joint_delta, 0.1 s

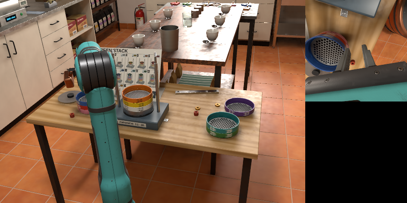R joints -58 2 107 0 72 -84, 377 509 136, 0 -1 -100, -61 -79 0, 30. Base. Camera -422 -681 876, 62 61 -49, 67 -74 -6

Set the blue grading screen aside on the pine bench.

R490540468505492456500 B500500500
